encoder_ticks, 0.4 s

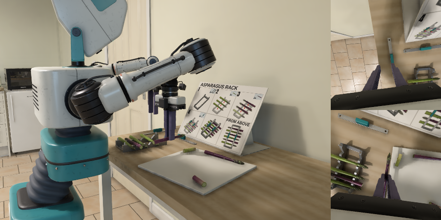R joints 114 16 -106 99 -68 78 65, 409 -23 76, 0 0 -100, 22 -98 0, 11. L joints 102 50 -90 79 96 -101 -147, 523 341 111, 0 1 -100, 7 -100 -1, 39. Torso joints 305. Base. Camera -143 -948 376, 49 85 -18, 87 -50 0
3346,2229,844,3179,1272,2938,2792,11,3206,2621,1027,2952,3135,900,379,39,305,0,0,2048

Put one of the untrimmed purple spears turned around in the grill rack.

3331,2162,870,3136,1272,2948,2630,8,3207,2621,1028,2951,3136,898,378,39,304,0,0,2048
